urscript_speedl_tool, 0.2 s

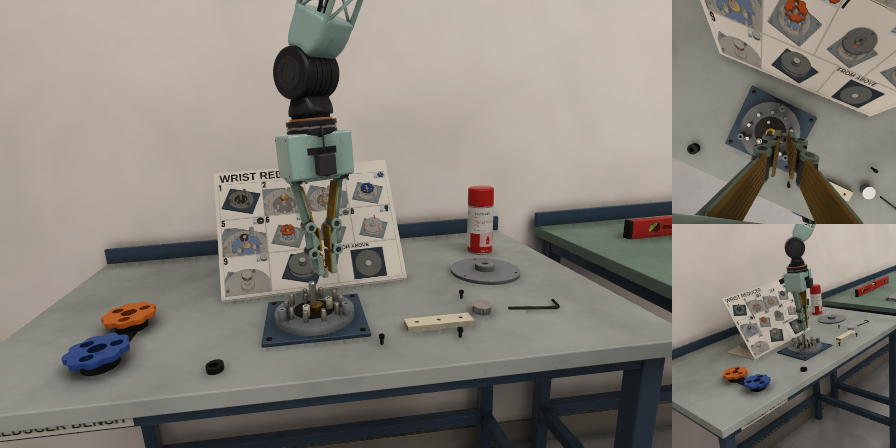R -38 257 732, 2 100 0, 92 -2 40, 12. Base. Camera 367, -2 25 97, 100 6 0

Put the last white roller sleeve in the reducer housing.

speedl(in_tool([0.053, -0.118, 0.006, 0.00, -0.01, -0.61]), a=5)
rq_move(255)
set_base([0.000, 0.000, 0.00])
